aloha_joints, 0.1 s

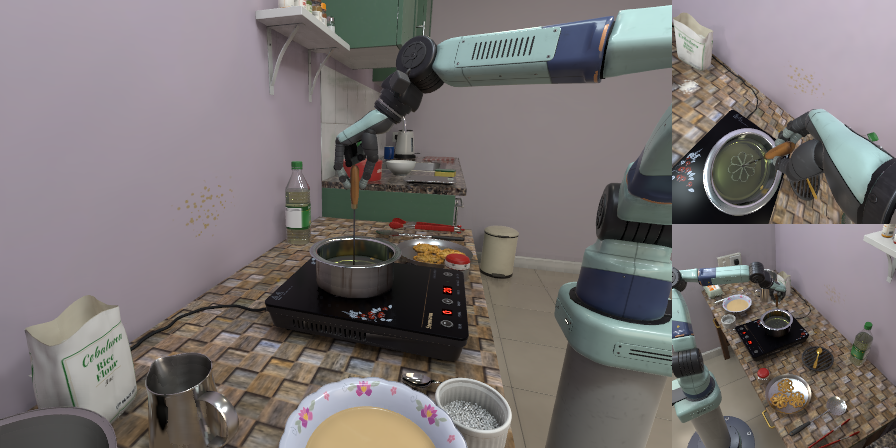R joints 103 -49 82 95 66 59 -29, 550 151 279, 0 1 -100, 100 4 0, 8, tips 15 33 124, 24 59 125, 7 53 125, -10 44 56, -22 42 51. Camera 380 789 380, 30 -91 -27, -95 -31 0
[1.806, -0.848, 1.436, 1.666, 1.144, 1.027, -0.511, 0.09, 0.015, 0.033, 0.124, 0.024, 0.059, 0.125, 0.007, 0.053, 0.125, -0.010, 0.044, 0.056, -0.022, 0.042, 0.051]

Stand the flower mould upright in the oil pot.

[1.806, -0.848, 1.436, 1.666, 1.144, 1.027, -0.511, 0.00, 0.018, 0.041, 0.122, 0.023, 0.053, 0.123, 0.006, 0.051, 0.124, -0.011, 0.044, 0.055, -0.022, 0.042, 0.051]
